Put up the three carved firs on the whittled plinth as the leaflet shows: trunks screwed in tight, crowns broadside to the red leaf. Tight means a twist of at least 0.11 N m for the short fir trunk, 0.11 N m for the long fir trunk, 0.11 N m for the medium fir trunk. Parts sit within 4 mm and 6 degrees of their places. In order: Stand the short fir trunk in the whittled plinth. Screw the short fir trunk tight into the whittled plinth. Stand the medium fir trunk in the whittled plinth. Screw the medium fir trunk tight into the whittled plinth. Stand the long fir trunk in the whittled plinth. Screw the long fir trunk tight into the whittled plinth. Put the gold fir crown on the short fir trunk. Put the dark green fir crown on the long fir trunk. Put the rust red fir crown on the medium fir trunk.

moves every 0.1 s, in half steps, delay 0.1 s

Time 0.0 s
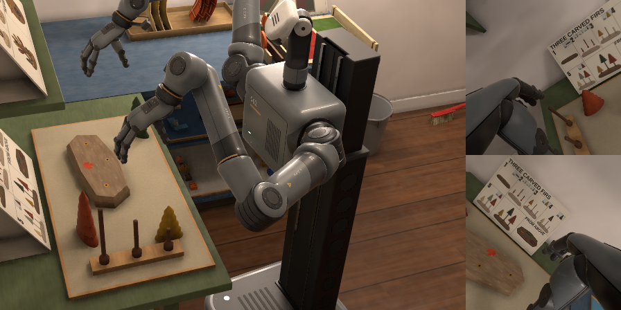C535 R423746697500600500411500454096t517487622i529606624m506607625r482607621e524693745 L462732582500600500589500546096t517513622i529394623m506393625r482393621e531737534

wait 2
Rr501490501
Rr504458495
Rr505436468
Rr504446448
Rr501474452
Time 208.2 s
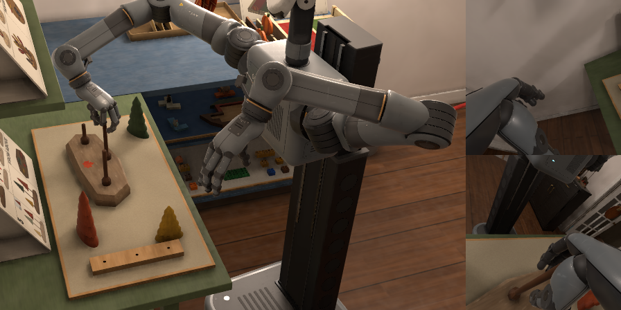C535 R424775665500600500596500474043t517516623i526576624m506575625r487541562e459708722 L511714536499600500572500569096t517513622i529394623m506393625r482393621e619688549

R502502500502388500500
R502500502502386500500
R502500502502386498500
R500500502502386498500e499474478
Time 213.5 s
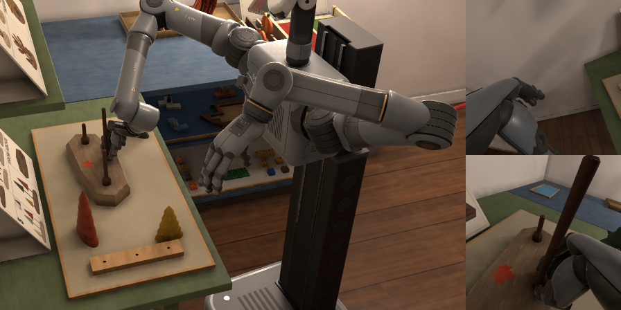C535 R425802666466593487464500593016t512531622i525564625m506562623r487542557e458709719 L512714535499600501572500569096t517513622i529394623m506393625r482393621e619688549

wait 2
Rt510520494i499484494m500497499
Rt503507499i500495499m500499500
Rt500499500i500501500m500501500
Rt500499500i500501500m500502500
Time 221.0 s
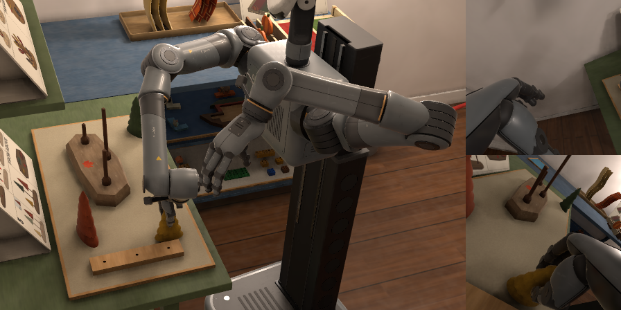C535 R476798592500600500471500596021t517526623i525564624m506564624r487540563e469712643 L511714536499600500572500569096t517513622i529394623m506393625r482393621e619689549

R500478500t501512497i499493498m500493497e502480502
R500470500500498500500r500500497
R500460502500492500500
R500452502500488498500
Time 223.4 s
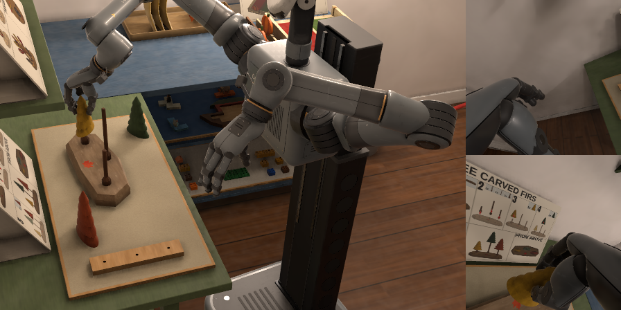C535 R411748648501600500402500520021t517527623i525563624m506564624r487542557e470686725 L511714536499600501572500569096t517513622i529394623m506393625r482393621e619688549

R451486594500470502500
R453492596500470500500
R455506593500472500500
R457522587500472500500
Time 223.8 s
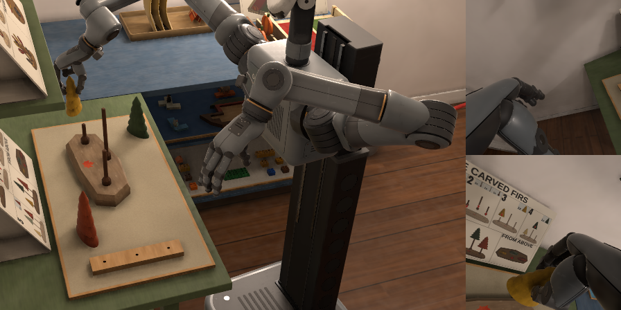C535 R400747669500600500400500497021t517527623i525563624m506564624r487542557e479694741 L511714536499600501572500569096t517513622i529394623m506393625r482393621e619688549

R463538573500474500500
R474552555500476500500
R485556534500480500500
R491554520500484502500
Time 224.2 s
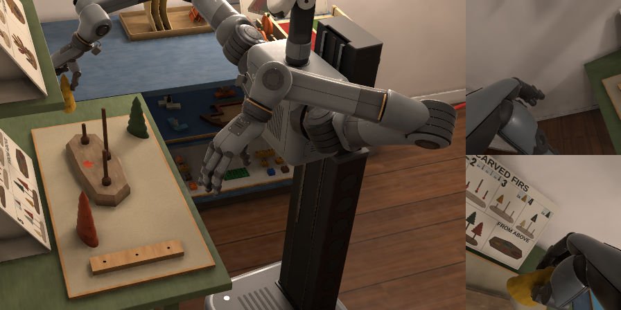C535 R394757682501600500402501479021t517527623i525563624m506564624r487542557e483698746 L511714536499600500572500569096t517513622i529394623m506393625r482393621e619688549

R496548510500488502500
R498540504500492500500
R500528502
R500518502500498500500
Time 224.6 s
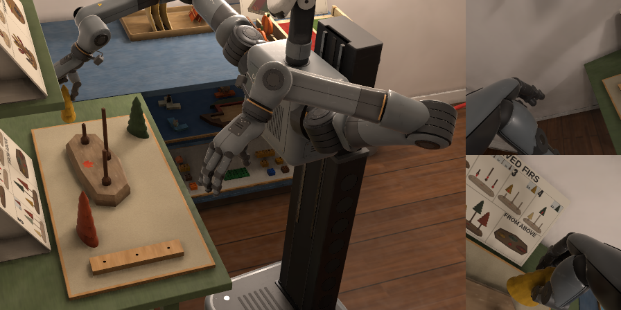C535 R393766683500600501404500472021t517527623i525563624m506564624r487542557e482700746 L511714536499600500572500569096t517513622i529394623m506393625r482393621e619688549

hold
hold
hold
R512500500498496500500
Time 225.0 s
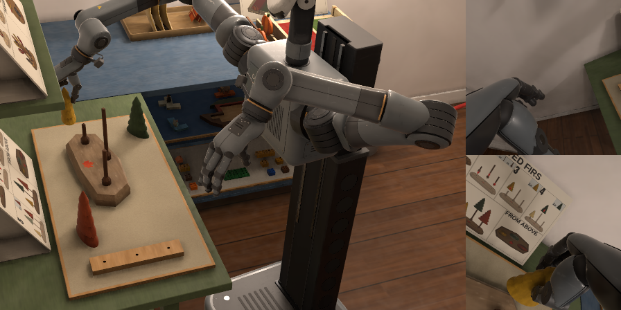C535 R393767683500600500404500472021t517527623i525563624m506564624r487542557e482700746 L511714536499600500572500569096t517513622i529394623m506393625r482393621e619688549

R526504501498492500500
R534506503498488498500
R538508505496486498500
R534510503496488498500
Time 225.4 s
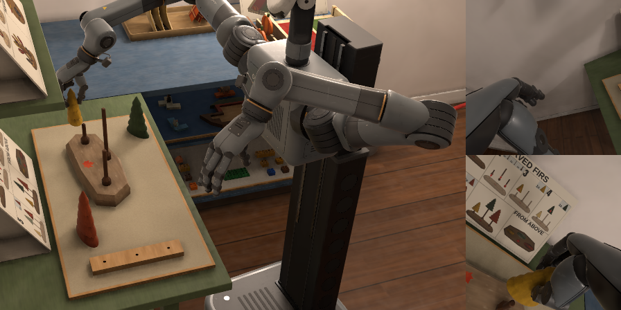C535 R400769684501600498407500464021t517527623i525563624m506564624r487542557e487701750 L511714536499600500572500569096t517513622i529394623m506393625r482393621e619688549

R526512503498490498500
R514512500
R506512500
R502510500
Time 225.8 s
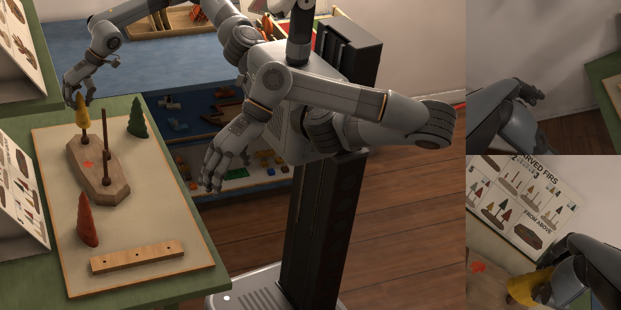C535 R403771684502600498408501460021t517527623i525563624m506564624r487542557e490702752 L511714536499600500572500569096t517513622i529394623m506393625r482393621e619688549

R500510500
R500510500
R500510500
R500512500
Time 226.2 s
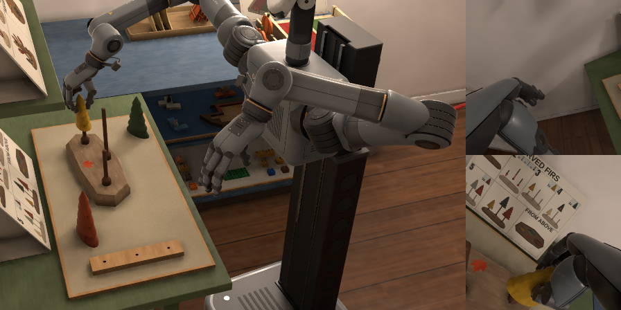C535 R404774684502600498408501460021t517527623i525563624m506564624r487542557e489702751 L511714536499600500572500569096t517513622i529394623m506393625r482393621e619688549

R500512500
hold
hold
hold
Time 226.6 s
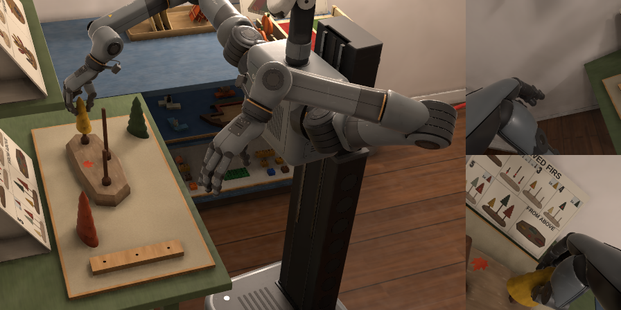C535 R404775684502600498408501460021t517527623i525563624m506564624r487542557e489702751 L511714536499600500572500569096t517513622i529394623m506393625r482393621e619688549

R500506500
R500514500
R500516500
R500514500
R500514500
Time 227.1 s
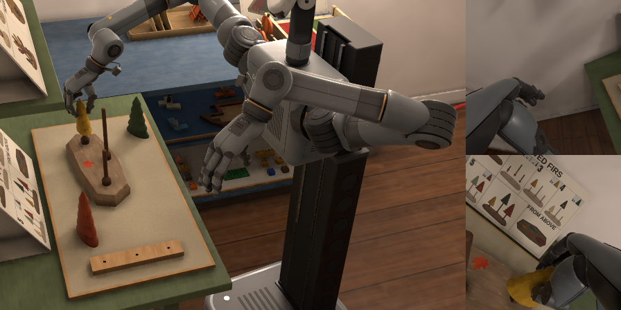C535 R404777684502600498408501460021t517526623i525563624m506564624r487542557e488702751 L512714536499600500572500569096t517513622i529394623m506393625r482393621e619688549

R500510500
hold
hold
hold
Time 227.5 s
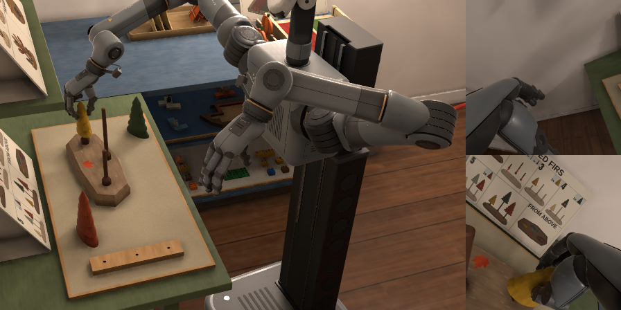C535 R404779684502600498408501460021t517526623i525563624m506563624r487542557e488702751 L512714536499600500572500569096t517513622i529394623m506393625r482393621e619688549

Rt500506499i500497500m500497499
Rt500499500i500499500m500499500
Ri500501500m500501500
Rt500499500i500502500m500502500
Rt500499500i500503500m500503500
Rt500498500i500503500m500503500
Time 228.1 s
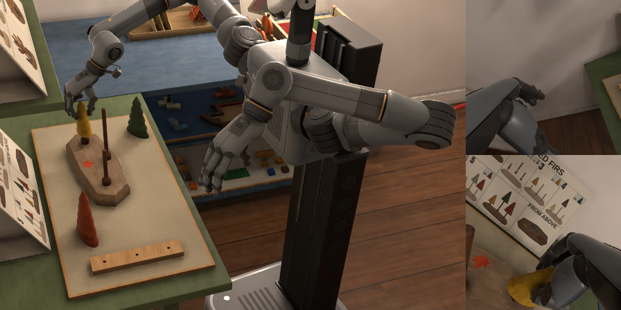C535 R404779684502600498408501460025t517523623i525565625m506565624r487542557e488702751 L511714536499600500572500569096t517513622i529394623m506393625r482393621e619688549

Rt500491500i501510500m500510500r500499504
Rt500485500i501515500m500515500r500499505
Rt500483500i502519500m500519500r500500507
Rt500483500i502519500m500519500r500499506
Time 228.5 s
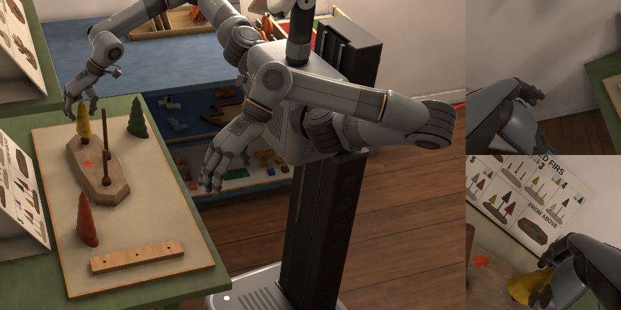C535 R404779684502600498408501460052t517511624i527579625m506580624r487541561e488702751 L511714536499600500572500569096t517513622i529394623m506393625r482393621e619688549

Rt500485500i502517500m500517500r500499505
Rt500491500
hold
hold
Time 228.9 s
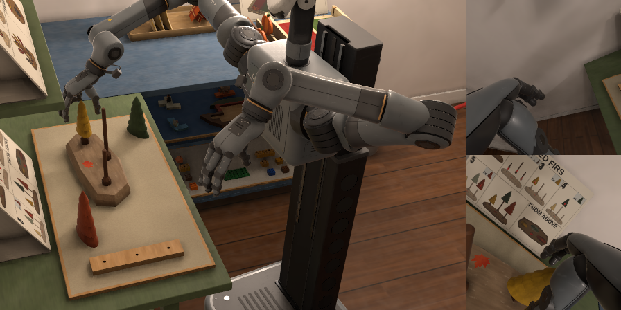C535 R404779684502600498408501460083t517497624i528596625m506597624r487540566e488702751 L511714536499600500572500569096t517513622i529394623m506393625r482393621e619688549

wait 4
R500492500
R500482500
R500472500
R500462500
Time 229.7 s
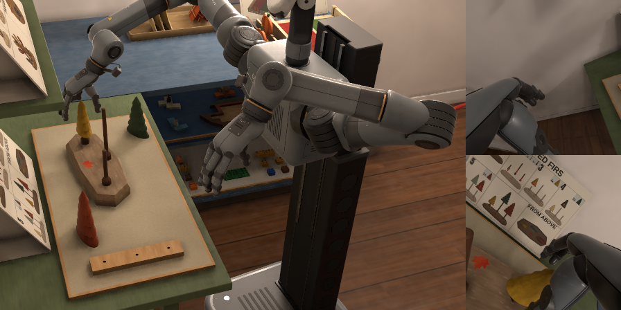C535 R404777684502600498408501460083t517497624i528596625m506597624r487540566e489702751 L511714536499600500572500569096t517513622i529394623m506393625r482393621e619688549

R500452500
R500444500
R502446502500506500500
R508458508500522498500
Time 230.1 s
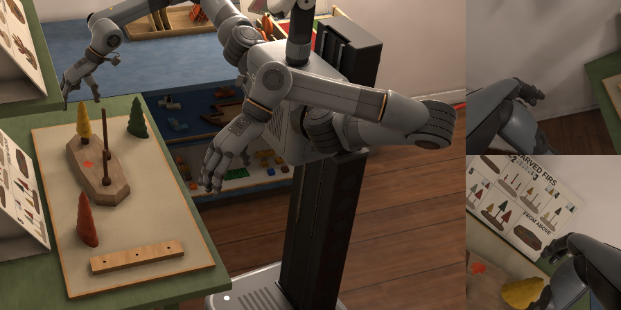C535 R404766684502600497408501460083t517497624i528596625m506597624r487540566e491701752 L511714536499600500572500569096t517513622i529394623m506393625r482393621e619688549

R514472512500532498500
R518484515502536500500
R519492517502536500500
R519498517502536500500
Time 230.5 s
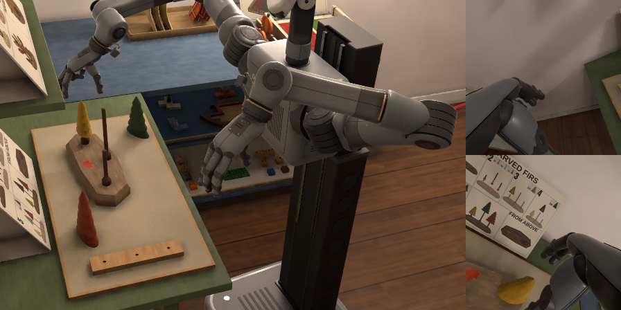C535 R407760687501600497401501483083t517497624i528596625m506597624r487540566e495702754 L511714536500600500572500569096t517513622i529394623m506393625r482393621e619688549

R521500519502536500500
R521500519502536500500
R519500517500536500500
R519502517500536500500
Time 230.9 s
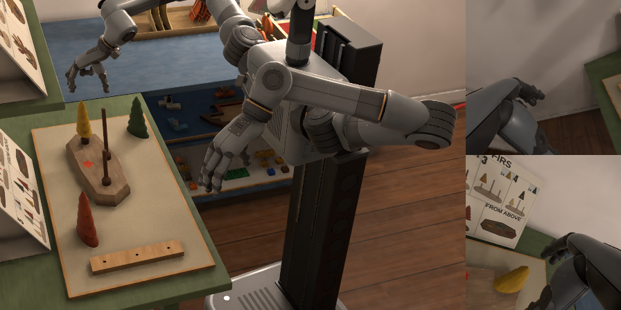C535 R411760691500600498401501512083t517497624i528596625m506597624r487540566e497702755 L511714536500600500572500569096t517513622i529394623m506393625r482393621e619688549

R521502517502536500500
R521502517502536498500
R519504517502536498500
R521504517502536498500
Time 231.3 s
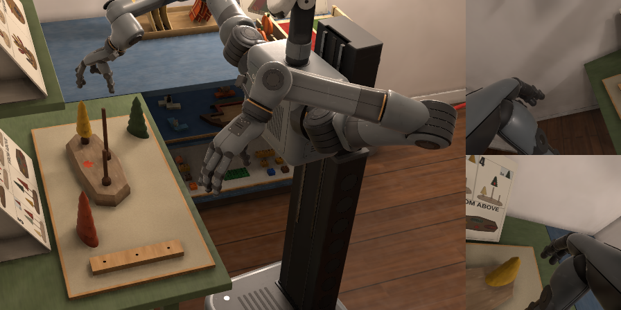C535 R416760695500600498408501539083t517497624i528596625m506597624r487540566e496701755 L511714536499600500572500569096t517513622i529394623m506393625r482393621e619688549

R521504517502536500500
R521504517502536500500
R521504517500536498500
R519504517500536498500
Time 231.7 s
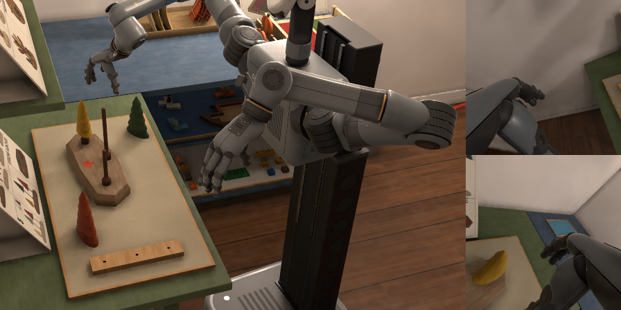C535 R421761699499600499422500563083t517497624i528596625m506597624r487540566e495701754 L511714536499600500572500569096t517513622i529394623m506393625r482393621e619688549

R519506517502536498500
R521506517502536498500
R521506517500536500500
R521506517500536500500
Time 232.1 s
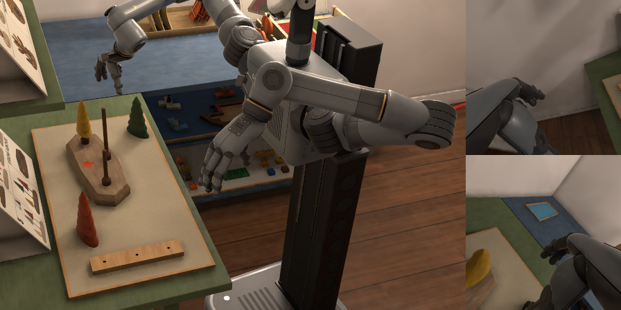C535 R425763703500600499443500582083t517497624i528596625m506597624r487540566e493700753 L511714536499600500572500569096t517513622i529394623m506393625r482393621e619688549

R520506515502536498500
R520506515502536498500
R520508515500536498500
R519508517500536498500
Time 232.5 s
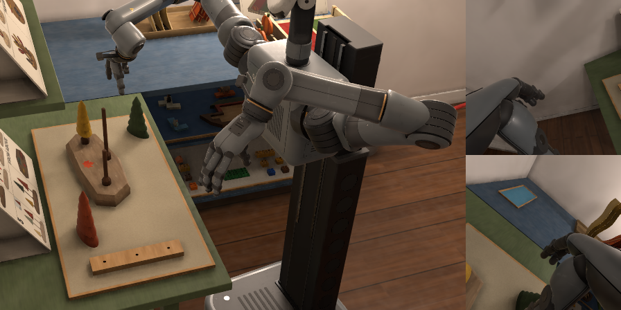C535 R430764706500600500467500595083t517497624i528596625m506597624r487540566e491700752 L511714536499600500572500569096t517513622i529394623m506393625r482393621e619688549

R521508517500536500500
R522508515500536500500
R520510515500536498500
R518512515500536498500
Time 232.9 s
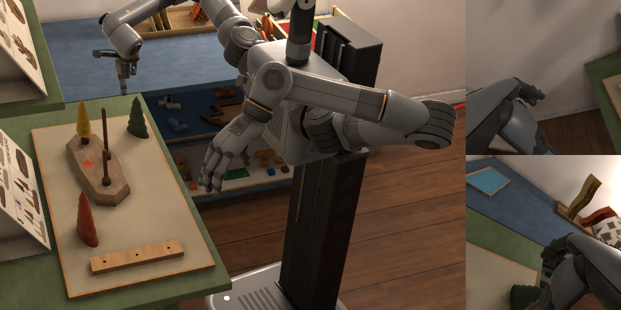C535 R434766710500600500495500600083t517497624i528596625m506597624r487540566e490700751 L511714536499600500572500569096t517513622i529394623m506393625r482393621e619688549

R518512515500536500500
R520514513500536500500
R520514513500536498500
R518516513500536498500
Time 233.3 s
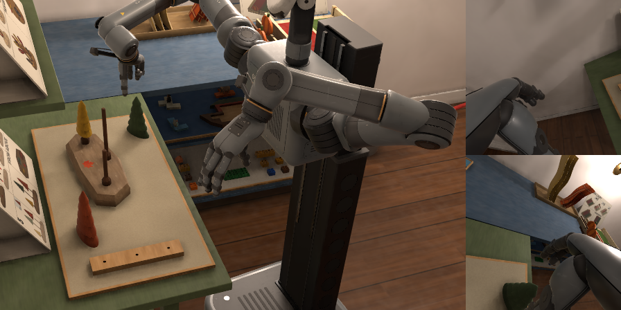C535 R439769713500600500523500597083t517497624i528596625m506597624r487540566e489701751 L511714536499600500572500569096t517513622i529394623m506393625r482393621e619688549

R514518512502536500500
R514520510500536500500
R512522508500536500500
R510522506500536500500
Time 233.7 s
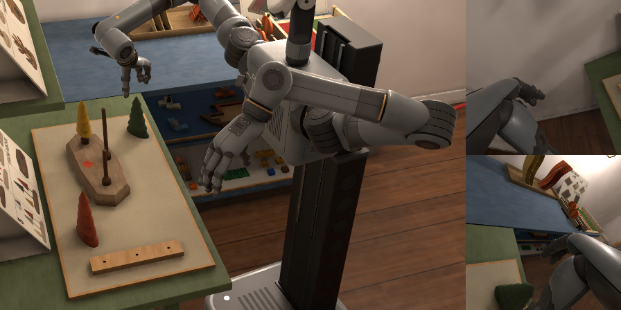C535 R442773715500600500549500587083t517497624i528596625m506597624r487540566e488702751 L511714536499600500572500569096t517513622i529394623m506393625r482393621e619688549

R508524504500530500500
R506526502500518500500
R504520502500508500500
R502510502
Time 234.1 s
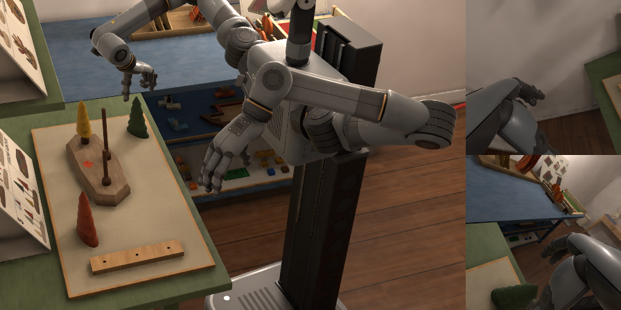C535 R443778716500600500564500577083t517497624i528596625m506597624r487540566e487702750 L511714536499600500572500569096t517513622i529394623m506393625r482393621e619688549

hold
hold
R498522496t500503500i500497500m500497500
R496546494498498500500t500508500i499492500m500491500
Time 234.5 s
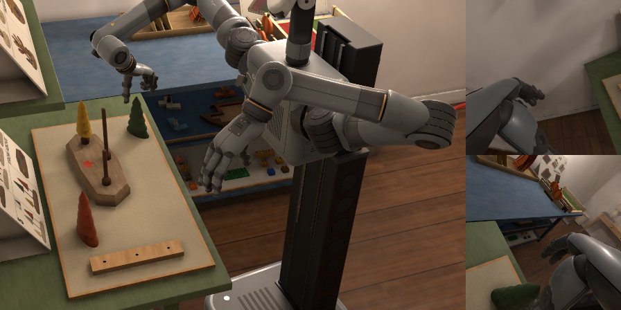C535 R443779716500600500565500576083t517497624i528596625m506597624r487540566e486703750 L511714536499600500572500569096t517513622i529394623m506393625r482393621e619688549

R496558494t500512500i499488500m500488500
R496558496t500511500i499488500m500488500
R498544498t500511500i499489500m500488500
R500528498t500511500i499488500m500488500
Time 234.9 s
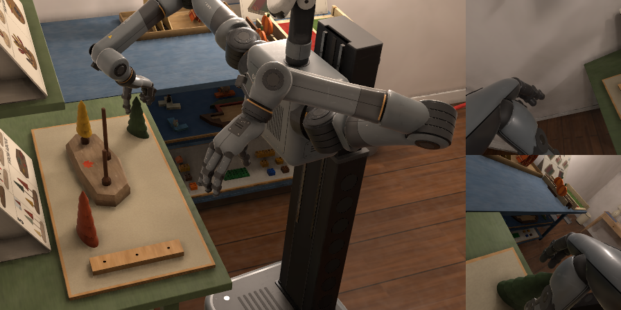C535 R442792715501600500564500577058t517509624i527583625m506584624r487540566e481705747 L511714536499600500572500569096t517513622i529394623m506393625r482393621e619688549

R502514500t500510500i499488500m500488500
Rt500509500i499488500m500488500
Rt500509500i499487500m500488500
Rt500510500i499488500m500488500
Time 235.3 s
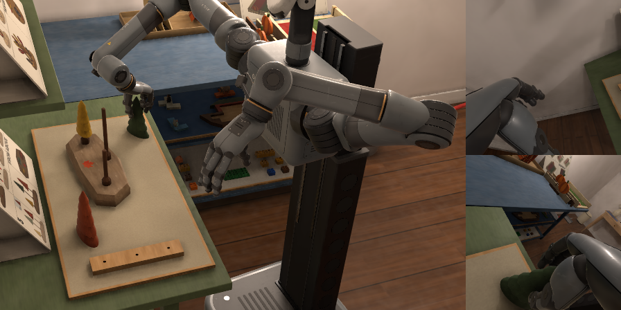C535 R443795715500600500564500577033t517520624i526569625m506569625r487540566e481705747 L511714536499600500572500569096t517513622i529394623m506393625r482393621e619688549

Rt500511500i499494500m500495500
Rt500499500i500499500m500498500
Rt501505498i500496498m500498498
R500500500t501510497i499493498m500495498r500500498
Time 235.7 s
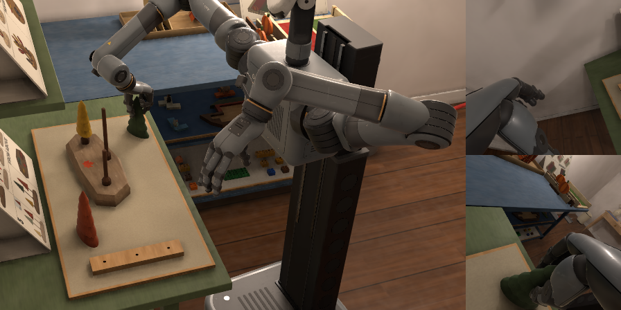C535 R442794715500600500564500577024t516523625i525563625m506563625r487540566e481705747 L511714536499600500572500569096t517513622i529394623m506393625r482393621e619688549

R500494500t501515496i499492497m500494497r500500497
R500486500m500495498
R500476500500498500500t502515497i499492498m500494498r500500497
R500468500500492500500r500500497
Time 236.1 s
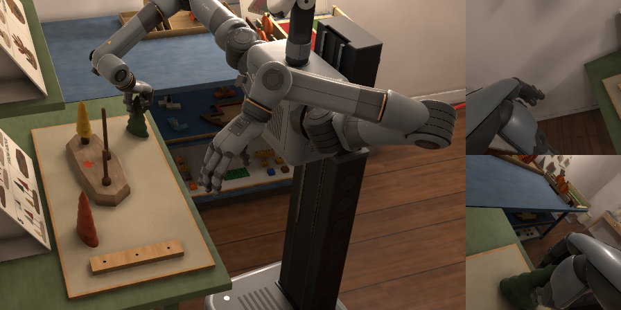C535 R442793715500600500564500577021t516525623i525562625m506562624r487540564e482705748 L511714536500600500572500569096t517513622i529394623m506393625r482393621e619688549

R500460500500478500500
R500454502500468500500r500500497
R500452500500464500500
R500452500500462500500
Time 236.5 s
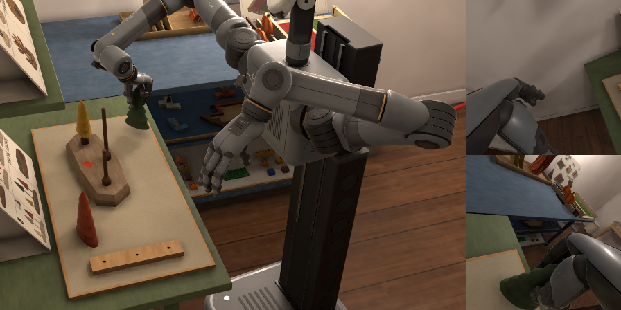C535 R442783715500600499549501587021t516525624i525562625m506562625r487540560e487703750 L511714536500600500572500569096t517513622i529394623m506393625r482393621e619688549

R500454502500462500500i499491497r500501498
R498454500500462500500
R498452498502462500500
R498452498502462500500r500501499
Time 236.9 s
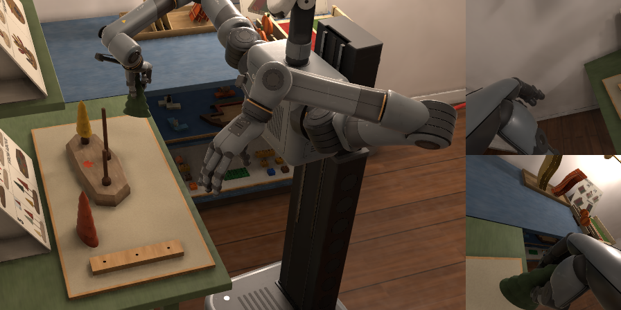C535 R442773715501600499521501598021t516525624i525562625m506562625r487541558e493701753 L511714536500600500572500569096t517513622i529394623m506393625r482393621e619688549

R496454496500462500500
R494454494500462502500
R494454492500462502500r500501499
R494454488500462500500e524506511
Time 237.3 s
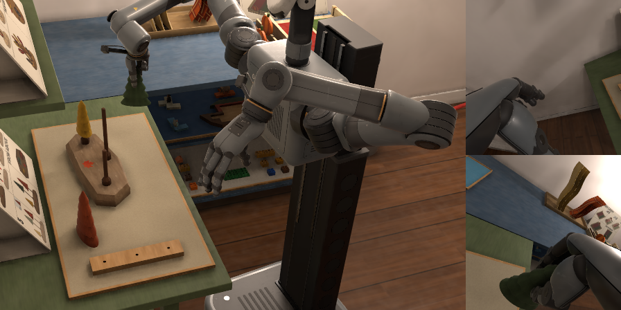C535 R441763714500600500492500600021t516525624i525562625m506562625r487542557e500700756 L511714536500600500572500569096t517513622i529394623m506393625r482393621e619688549

R492454486500462500500
R491456484500462500500
R489460480500462500500
R487460478500464500500
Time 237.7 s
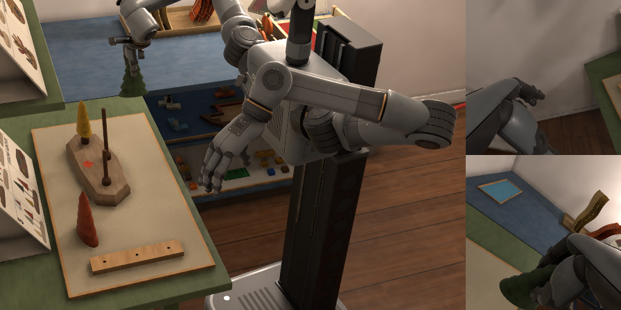C535 R439753711500600499463501593021t516525624i525562625m506562625r486543556e504701757 L511714536500600500572500569096t517513622i529394623m506393625r482393621e619688549

R487462474500464500500
R485464471500462502500
R483466469500460502500
R483468467500462500500
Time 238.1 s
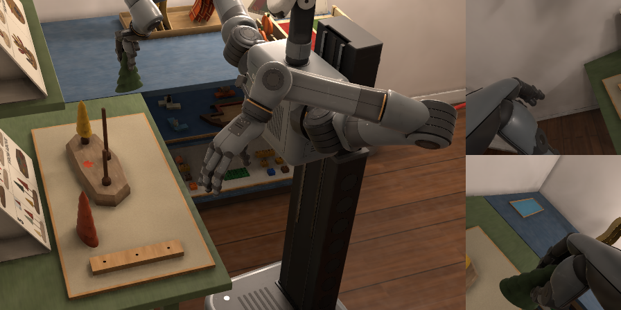C535 R436745705500600500438500578021t516525624i525562625m506562625r486543556e504700757 L511714536500600500572500569096t517513622i529394623m506393625r482393621e619688549

R483472465500462500500
R483474463500462500500
R481476461498462500500
R481478461498462500500
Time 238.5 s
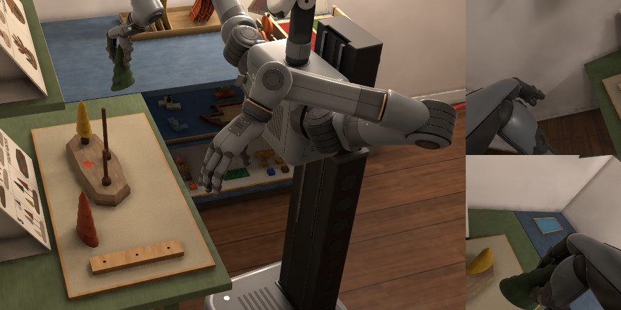C535 R432739697501600500418500557021t516525624i525562625m506562625r486543556e502700756 L511714536499600500572500569096t517513622i529394623m506393625r482393621e619688549

R481480461500462502500
R481482461500462502500
R481484459498462500500
R479484457498464500500
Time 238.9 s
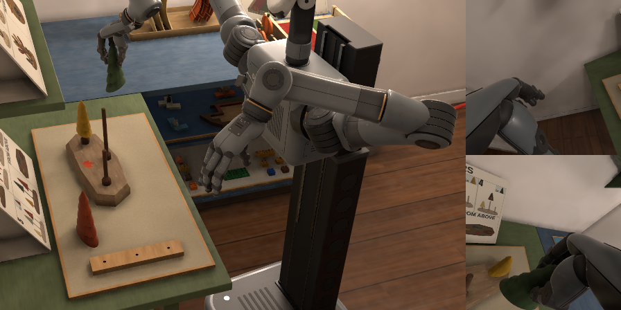C535 R428735688500600500405500531021t516525624i525562625m506562625r486543556e499699755 L511714536499600500572500569096t517513622i529394623m506393625r482393621e619688549

R479486457500462500500
R479486459500462500500
R479488459498462502500
R481490457498462502500
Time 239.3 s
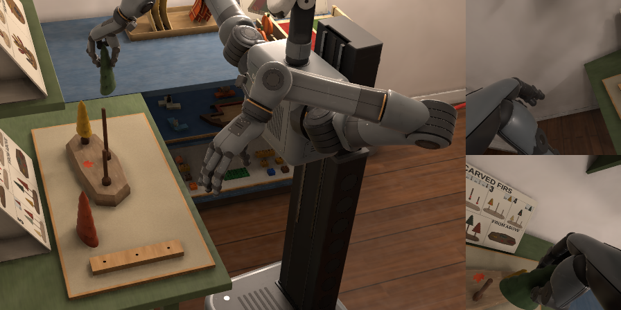C535 R423731679501600500400501502021t516525624i525562625m506562625r486543556e495698753 L511714536499600500572500569096t517513622i529394623m506393625r482393621e619688549

R481492457500462500500
R479494457500462500500
R480500455498462500500
R481506457498464500500
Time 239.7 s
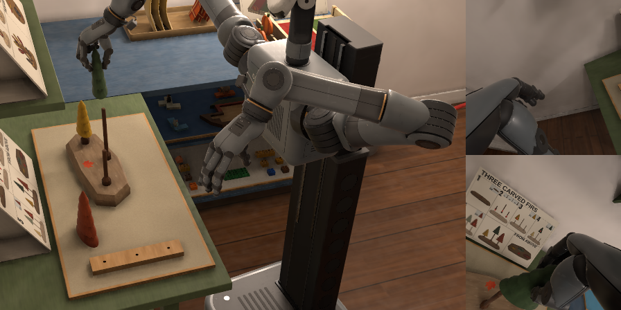C535 R419730669500600500404501473021t516525624i525562625m506562625r486543556e489697750 L511714536499600500572500569096t517513622i529394623m506393625r482393621e619688549

R485518467498470502500
R491526478498480502500
R496518488500490500500
R500510496500496500500
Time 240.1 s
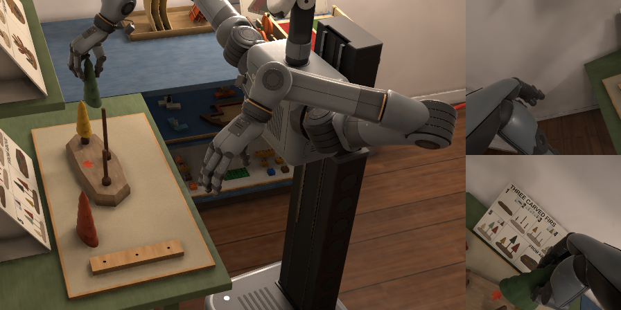C535 R416734662500600500411500454021t516525624i525562625m506562625r486543556e485698748 L511714536499600500572500569096t517513622i529394623m506393625r482393621e619688549

hold
hold
hold
R508500504498502500500
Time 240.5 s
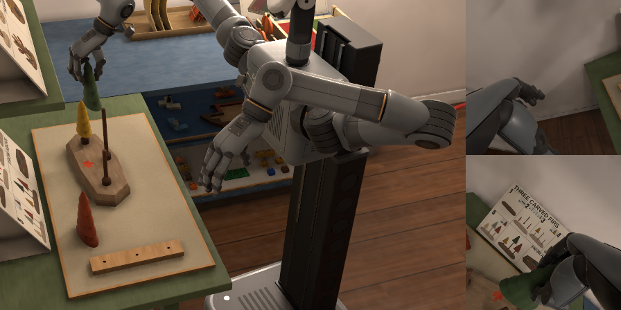C535 R416735662500600500412500453021t516525624i525562625m506562625r486543556e486698748 L511714536499600500572500569096t517513622i529394623m506393625r482393621e619688549

R518502507
R524506509500504500500
R526510511500504500500
R524512509498504500500
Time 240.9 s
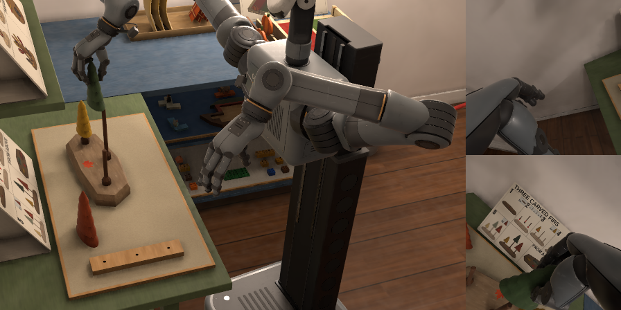C535 R420736664500600499411499455021t516525624i525562625m506562625r486543556e490698751 L511714536500600500572500569096t517513622i529394623m506393625r482393621e619688549

R518512507
R510512504
R504512502
R502512500
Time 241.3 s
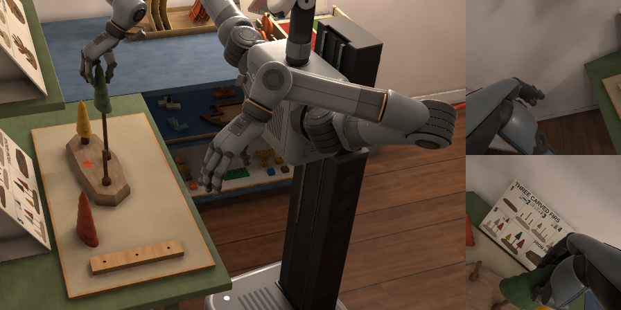C535 R423739665500600498410499457021t516525624i525562625m506562625r486543556e492698752 L511714536499600500572500569096t517513622i529394623m506393625r482393621e619688549

R502510500
R500510500
R500510500
R500510500
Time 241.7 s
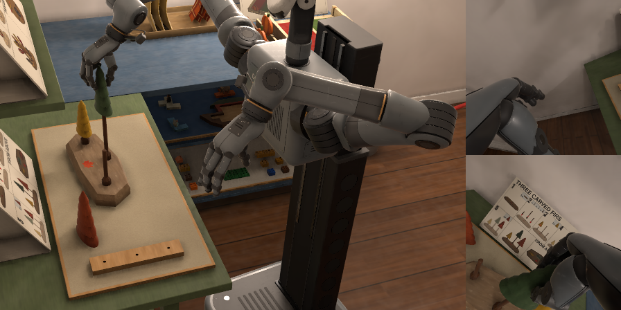C535 R423741665500600498410499457021t516525624i525562625m506562625r486543556e492699752 L511714536499600500572500569096t517513622i529394623m506393625r482393621e619688549

R500510500
R500506500
hold
hold
